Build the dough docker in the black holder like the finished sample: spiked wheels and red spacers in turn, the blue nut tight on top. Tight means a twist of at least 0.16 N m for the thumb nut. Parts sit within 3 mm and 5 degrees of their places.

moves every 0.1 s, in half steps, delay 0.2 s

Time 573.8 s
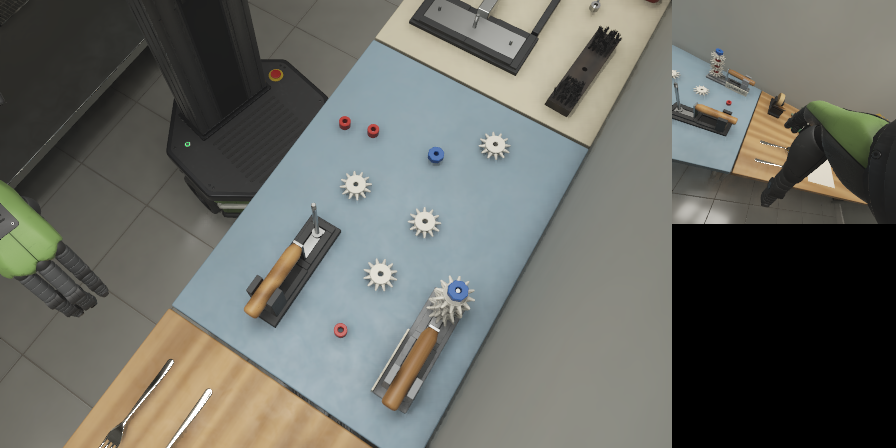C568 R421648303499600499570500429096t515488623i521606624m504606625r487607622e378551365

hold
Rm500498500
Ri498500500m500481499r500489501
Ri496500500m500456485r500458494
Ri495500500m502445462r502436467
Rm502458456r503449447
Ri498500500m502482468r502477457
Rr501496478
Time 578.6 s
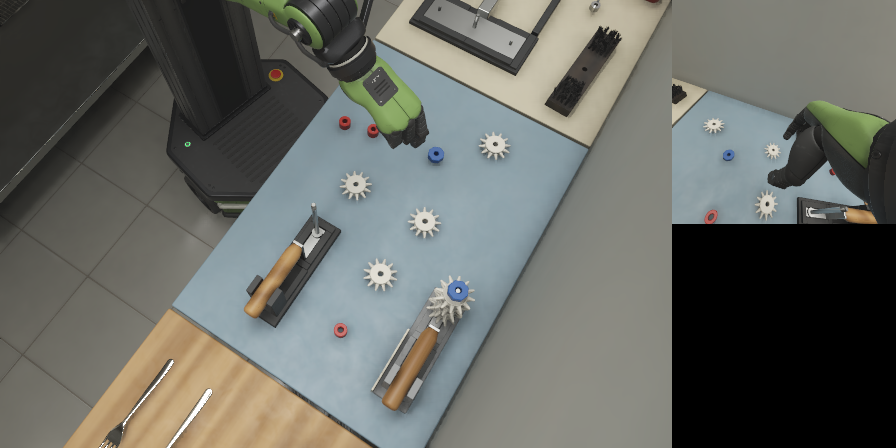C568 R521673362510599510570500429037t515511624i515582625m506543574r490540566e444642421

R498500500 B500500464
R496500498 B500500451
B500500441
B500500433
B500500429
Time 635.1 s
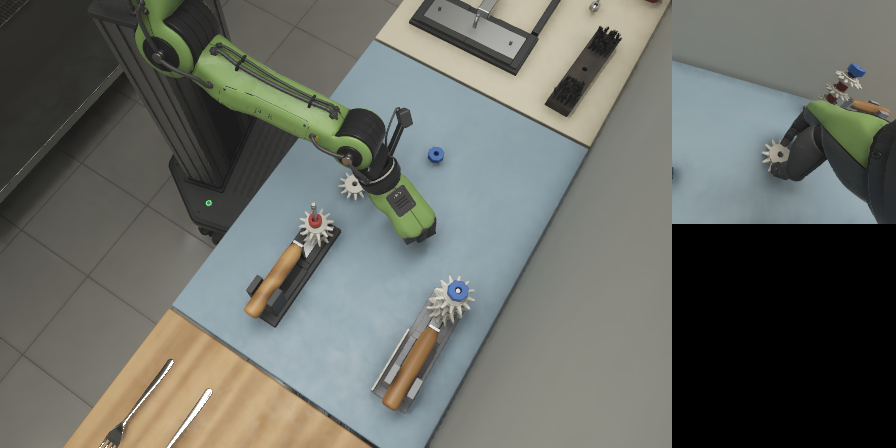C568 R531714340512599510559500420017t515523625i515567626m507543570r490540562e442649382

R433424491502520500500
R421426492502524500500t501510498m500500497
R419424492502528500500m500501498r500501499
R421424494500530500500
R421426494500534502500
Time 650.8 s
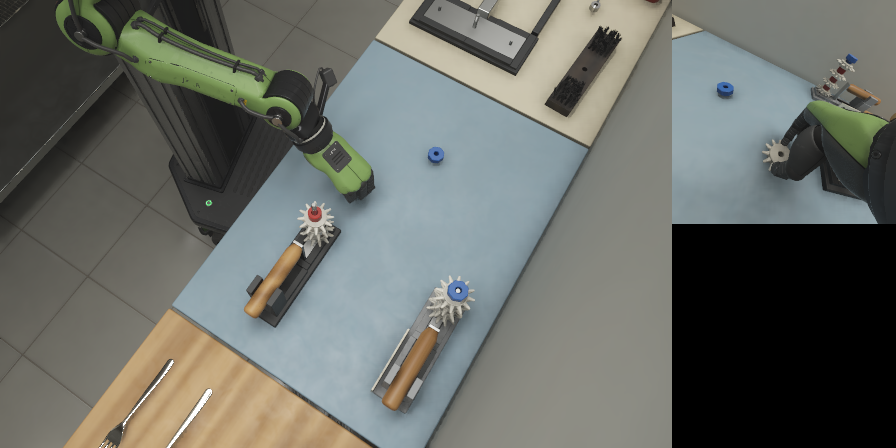C568 R506716359507599508573500431017t515523625i515568626m506543572r490540564e414649392

R481414468502524500500
R475416458502530500500m500500497r500500497
R471420453500534502500
R471418453500538502500m500500497r500501498
R471420455498542500500
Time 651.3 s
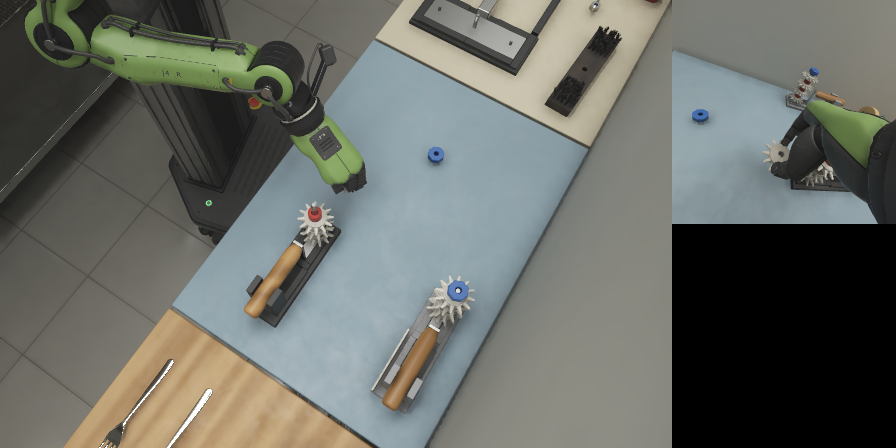C568 R501694352509599508557501418017t515523625i515568626m507544568r490540560e407642378

R471434453498546500500
R471456453498546502500m500501498r500501499
R474486459498536502500
R478508464500526500500
R486512479500514500500
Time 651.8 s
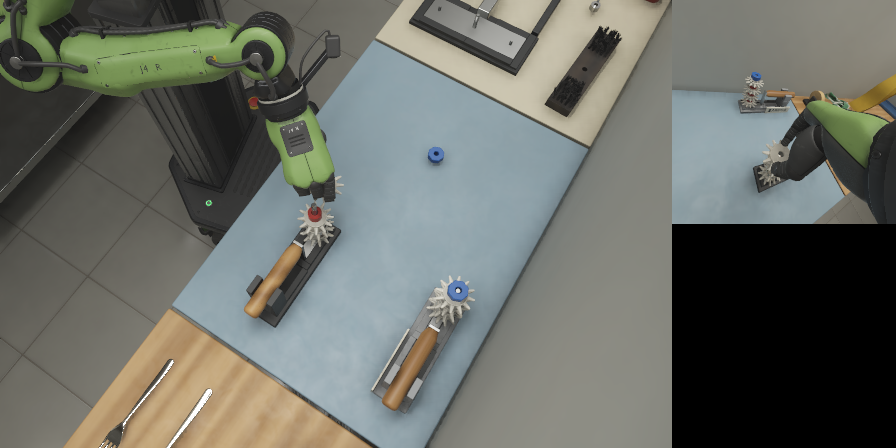C568 R493677339511599503521500402017t515523625i515568626m507544565r490542558e407635365

R495504492
hold
hold
R500506500500496500500
R498512500500494500500
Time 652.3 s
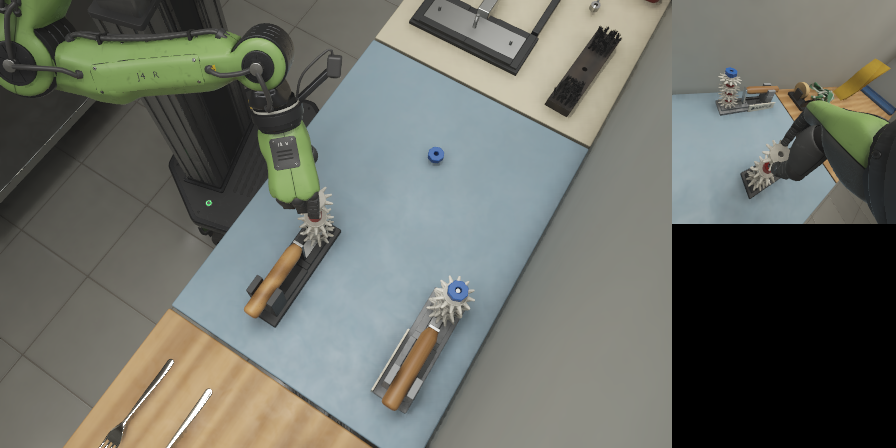C568 R490679335511599502512500401018t515523625i515568626m507545564r490542557e406634364

R498518500500492500500
R500522500500488500500
R500532500500482500500
R500538500500480500500
R500526500500488500500
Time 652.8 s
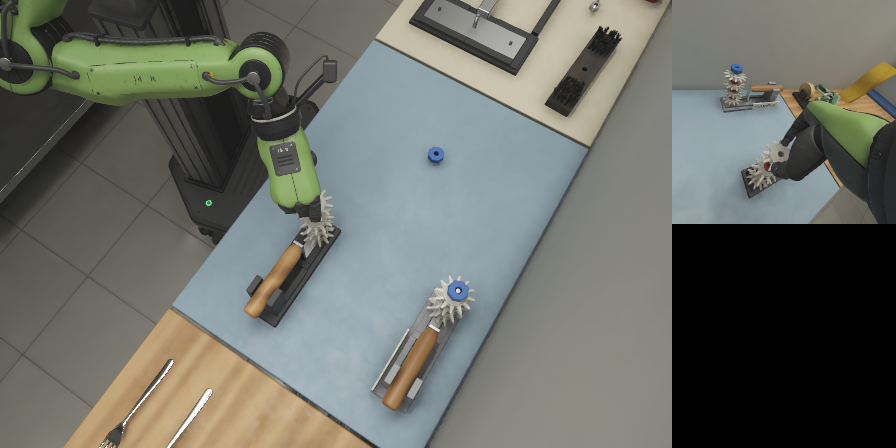C568 R490683335511599502520500402018t515523625i515568626m507545564r490542557e404634365

R500510500
hold
hold
R500498500t500508499i501492499
R500496500t500503500i500497500
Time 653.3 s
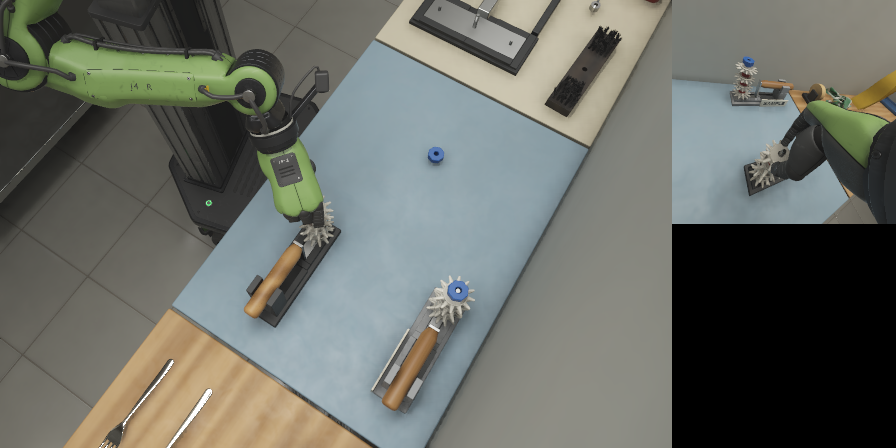C568 R490688335510599503527500404018t515523625i515568626m507545564r490542557e403634366

Rt500499500i500501500
Rt500498500i500502500
Rt500497499i500503499
Rt500496500i500504500
Rt500491499i500511499m500499505r500499504
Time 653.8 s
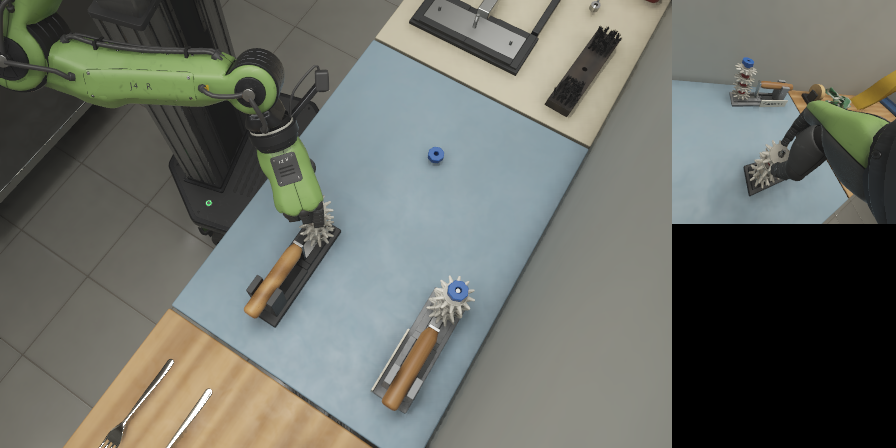C568 R490688335510599503527500404021t515521625i514569626m507544564r490542557e403634366

Rt500494500i500509500m500500506r500499505
Rt500497500i500505500m500500506r500498506
Rm500500506r500499505
hold
hold
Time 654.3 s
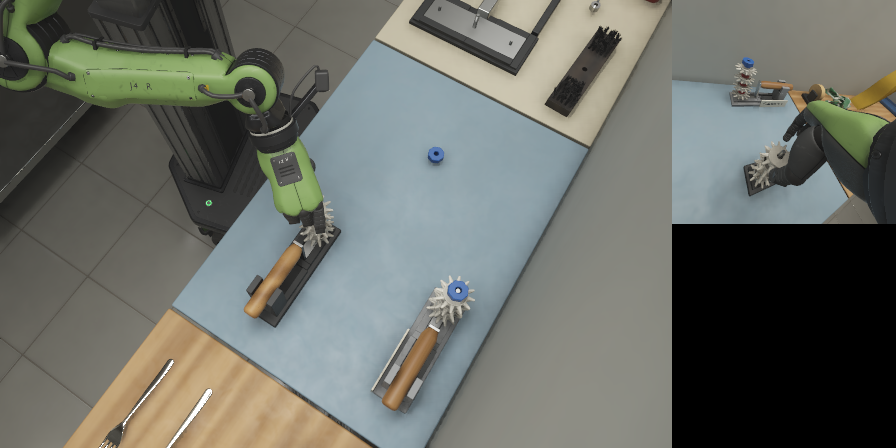C568 R490688335510599503527500404033t515514625i514579626m507544570r490540563e403634366

hold
Rr500500501
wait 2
R498476500498506500500
R498454500496510500500
R500450500496510500500
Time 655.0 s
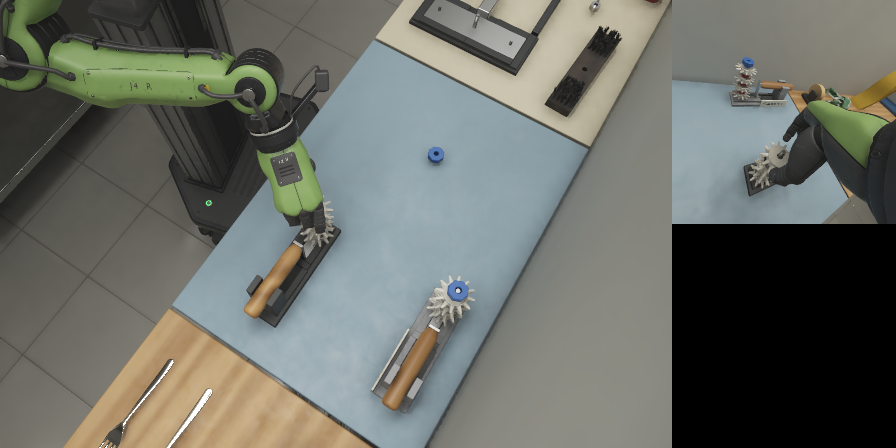C568 R490686335510599502526500403032t515515625i514579626m507544574r490540566e403634365

R500458500496510500500
R500476502
R500492502500502500500
hold
R500500500
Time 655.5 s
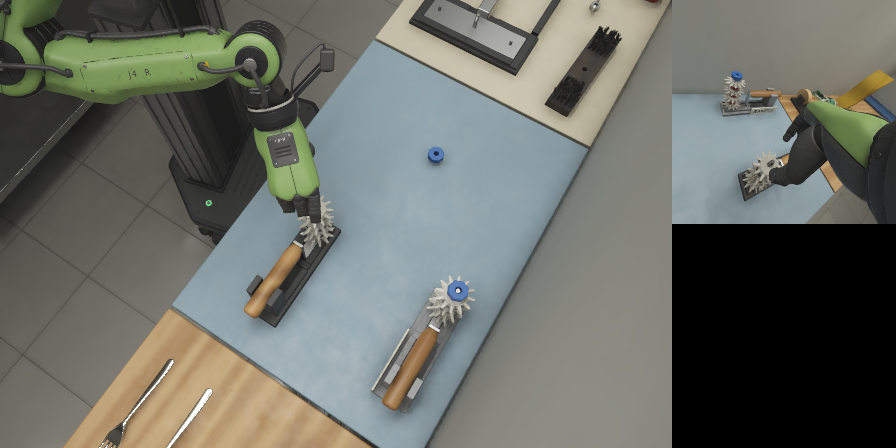C568 R490677335510599499519497402032t515515625i514579626m507544574r490540566e404632362

hold
Rt500497500i501504500m499500504
Rt500489501i504513501m498505523
Rt500480500i505522499m498528544
Rt500477498i506518499m500552544
Ri502513498m503552528
Ri504507499m501538508
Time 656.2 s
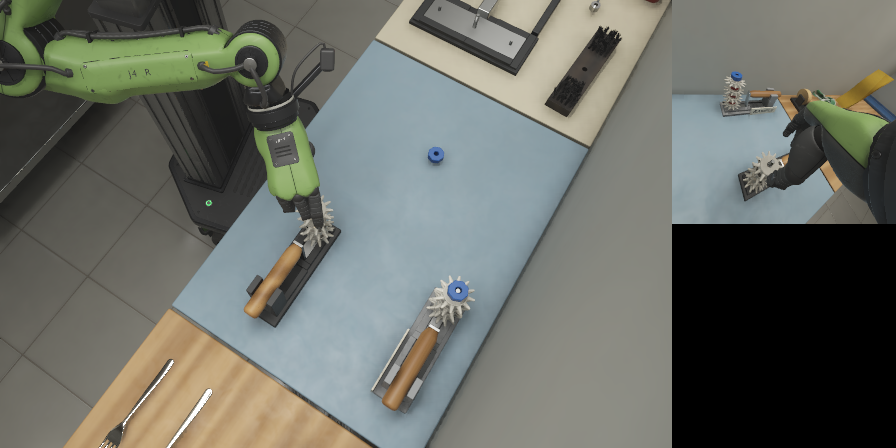C568 R490677335510599499519497402062t515500625i519597626m506556609r490540566e404632362

Rm501518500
hold
hold
hold
hold
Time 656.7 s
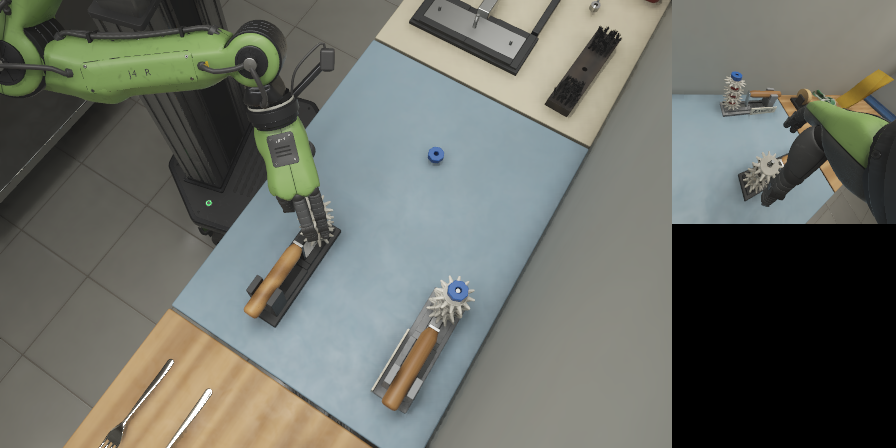C568 R490677335510599499519497402096t515488623i524606624m507606625r490540566e404632362

hold
B500500505
B500500519
R502500500 B500500534
B500500539
B500500531
B500500515
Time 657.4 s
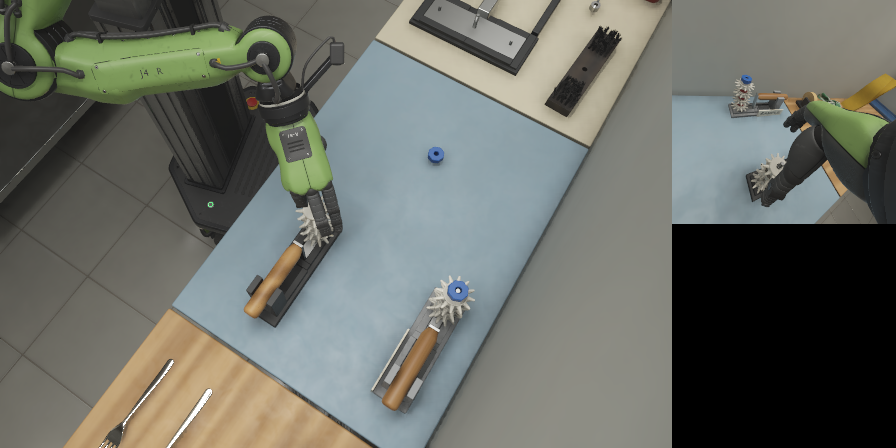C568 R498677339510599500526497403096t515488623i524606624m507606625r490540566e412632360

hold
hold
hold
R500500500
hold
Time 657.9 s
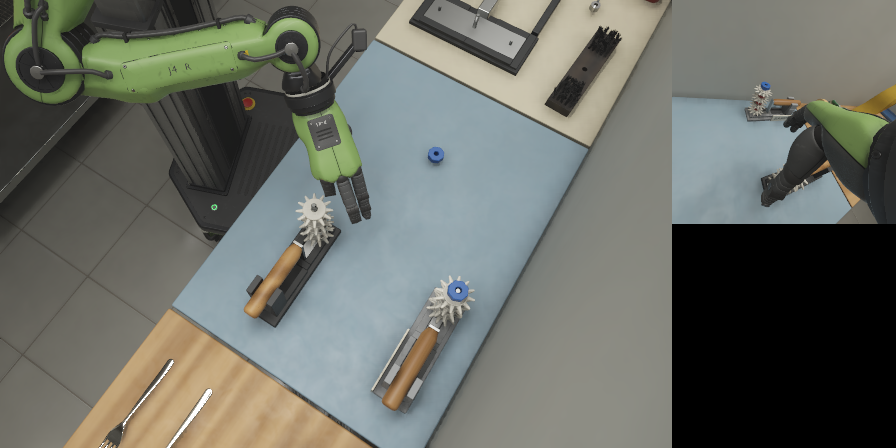C568 R502677342510599501530497405096t515488623i524606624m507606625r490540566e414632360

hold
hold
hold
hold
hold
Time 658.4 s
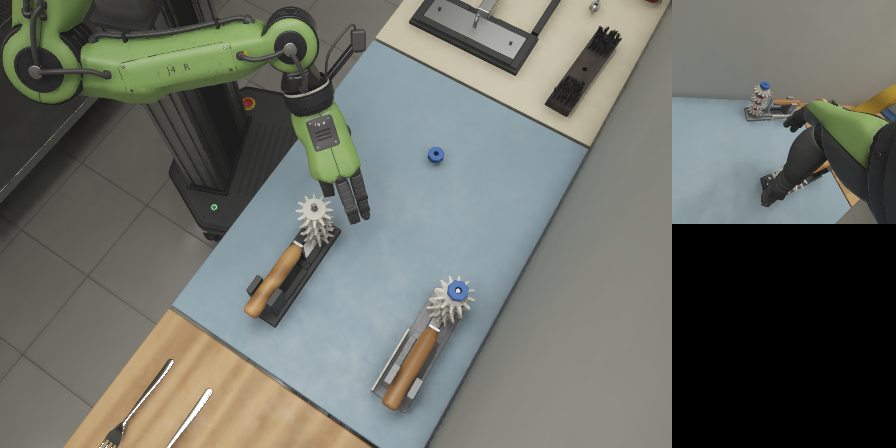C568 R502677342510599500529497404096t515488623i524606624m507606625r490540566e414632360

hold
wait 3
R524516518502482502500t500507501i500494501m500495500
R548532537502464504500t500516501i500484501m500487500
R564542552502454504500t500515501i500485501m500487501
R573546559500450504500t500512500i500487500m500487500
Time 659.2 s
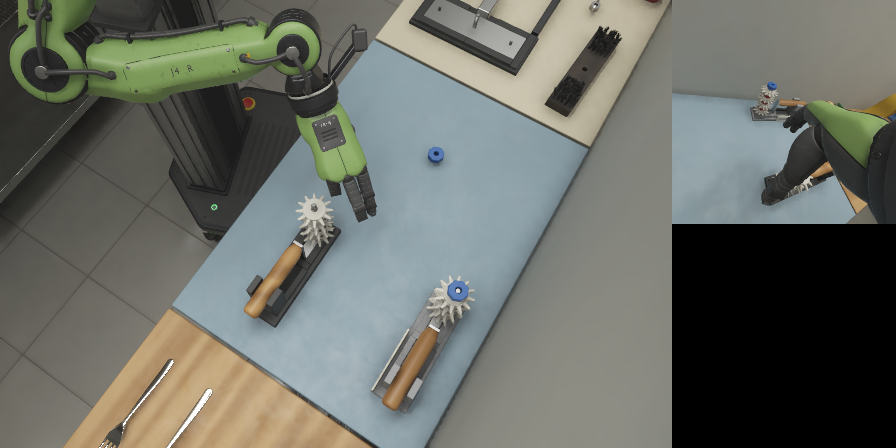C568 R507680346509600503542499409089t515495624i524599625m507601625r490540566e417636364

R575550562498450504500t500513500i500488500m500488500
R575550562498454502500t500507500i500489500m500488500
R575550562496458502500t500506500i500495500m500495500
R575550562496460502500t500503500i500497500m500495500
R575554564496462502500m500499500
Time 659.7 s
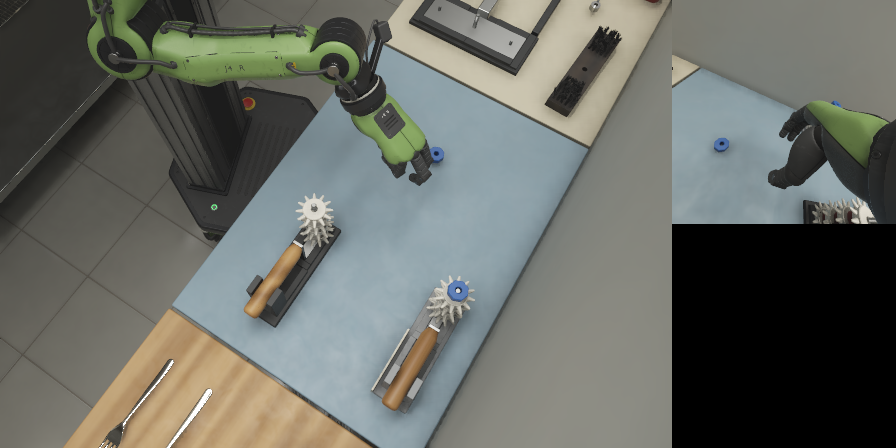C568 R527694362503600504577500436054t515512624i524580625m507582625r490540566e432649384

R571556563496466502500t501506500i500496500m500497500r500500497
R551560545496474502500t500501500i500499500m500499500r500501500
R529560525498484500500t500505500i500497500m500496500r500500499
R509538511t500498500i500502500m500499500r500500501
R500512504r500500501
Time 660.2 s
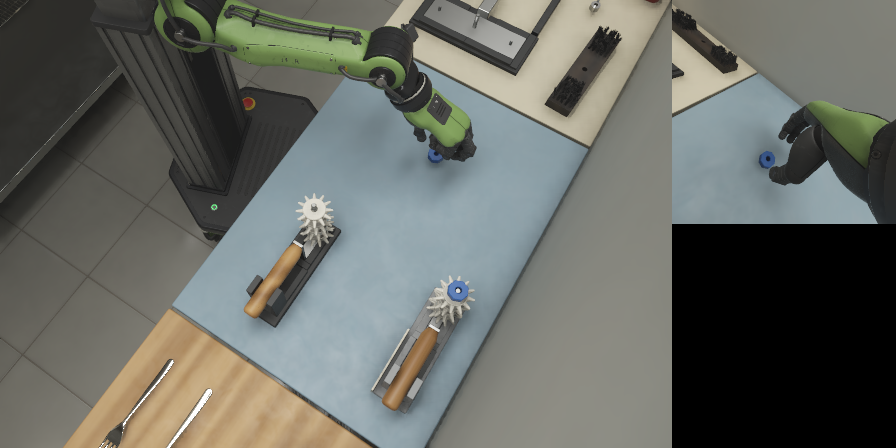C568 R543709375500600501591501459047t515516624i524577625m507579625r490540565e448652397

Ri500502500
hold
R500504500
R498524500
R494540499500498500500t500505500i500496500m500496500
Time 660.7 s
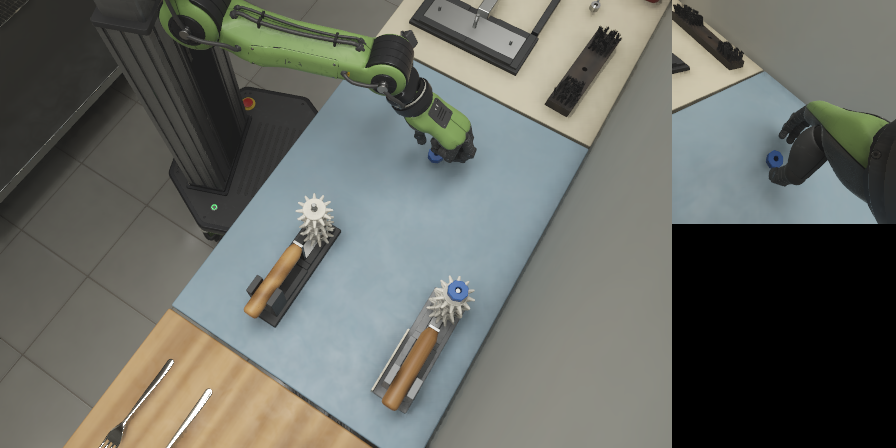C568 R543711375500600501591500460049t515515624i524579625m507579625r490540566e449652397

R492532499t500512500i500488500m500488500
R496512500t500512500i500488500m500488500
R498504500t500511500i500488500m500488500
Rt500510500i500488500m500488500
Rt500503500i500499500m500499500
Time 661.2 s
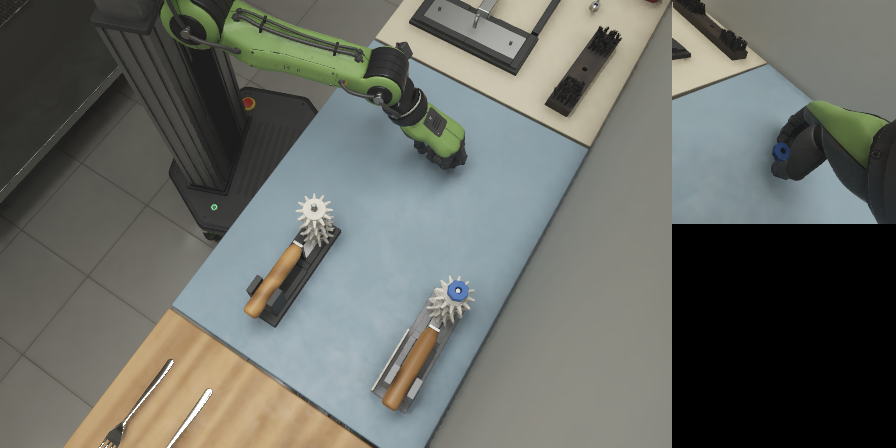C568 R542718375500600501592500460025t515526625i524566626m507566625r490540566e449652398

Rt501504499i499499499m499500499r500500499
R500500500t501510496i499499498m499499497r500500497
R500496500t501510497i499496499m500496498
R500492500t501511497i499493498m500494498r500500497
Rt500509498i499492498r500500497
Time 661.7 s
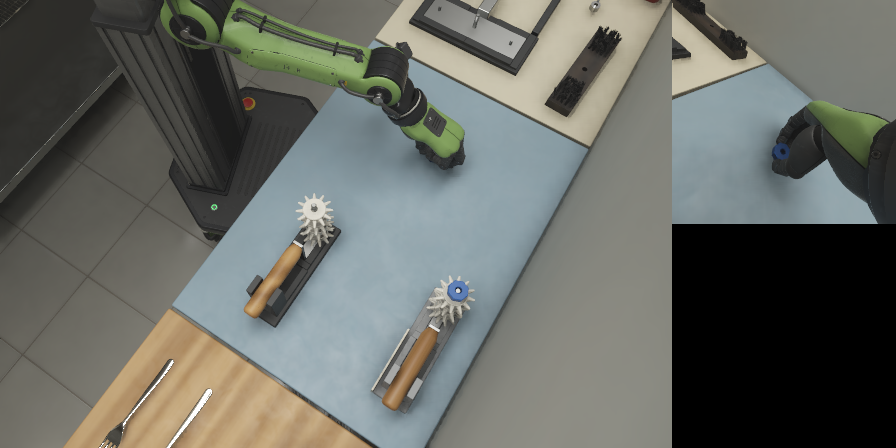C568 R542717375500600501592500460022t515528624i524566626m506565625r490541564e449652398

hold
R500500500r500500497
hold
Rt501511498i499494499r500501497
R500494500
R500488500e500488500
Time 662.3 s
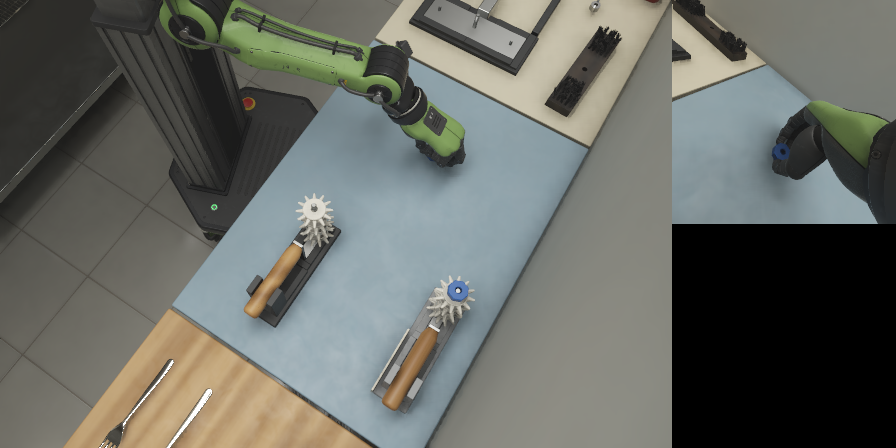C568 R542717375500600501592500460022t515527624i524565625m506564625r490541559e449652398

R500488500t501511497r500501498e500484500
hold
hold
hold
hold
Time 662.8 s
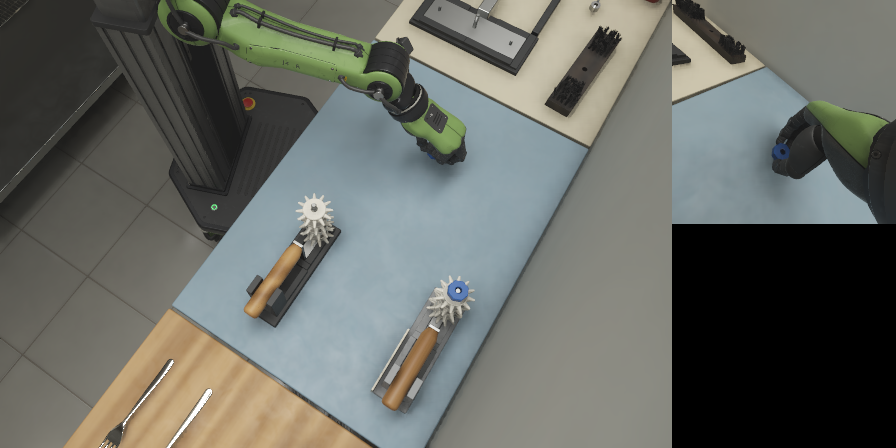C568 R542715375500600501592500460022t515528624i524565626m506564625r490542556e449650398

R498482500498500498500
R494466497497500494500
R478458486497502490500
R463456474497506488500
R452460465499512486500
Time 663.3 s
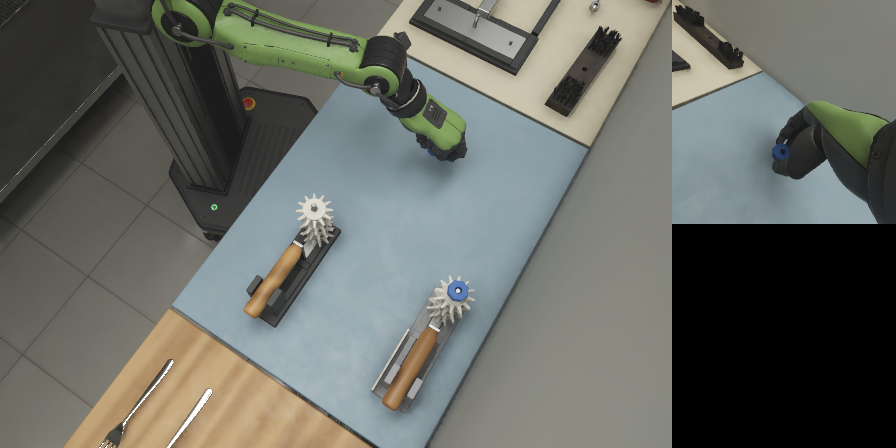C568 R540709374504600499591496460022t515528624i524565626m506564625r490542556e444651397

R446466461502514484500
R443470460504514481500
R445470459506514481500
R447468457508514481500
R447468455510512483500
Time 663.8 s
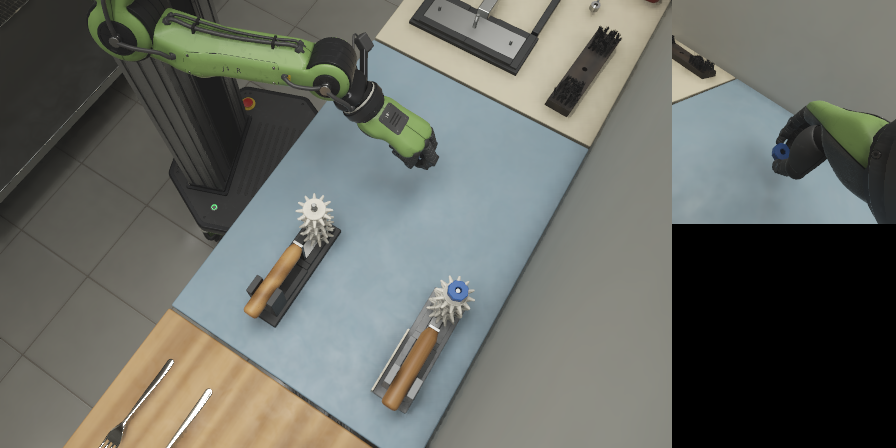C568 R526699364520598499584483448022t515528624i524565626m506564625r490542556e423646386

R445468456510508485500
R445466458511504487500
R447466459511500491500
R450468461510498497500
R452468461506494503500
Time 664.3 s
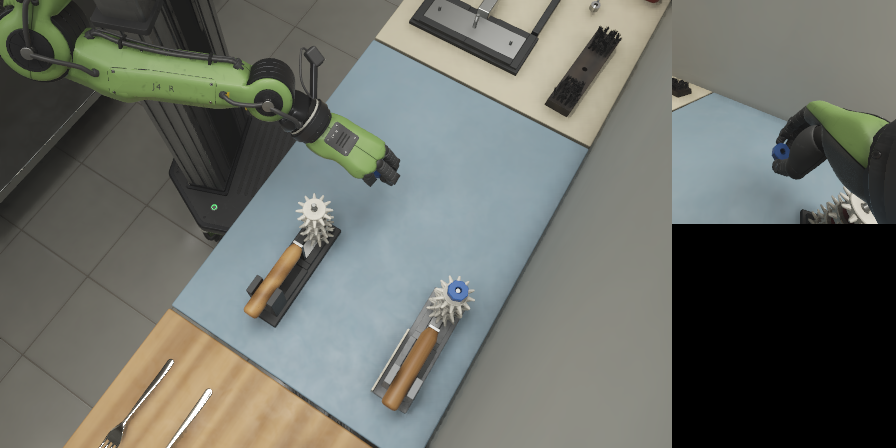C568 R511690352533594507578478441022t515528624i524565626m506564625r490542556e405630365

R454466461503488510500
R454464463498482518500
R458466464491478527500
R460472468481476534500
R465480472476476539500
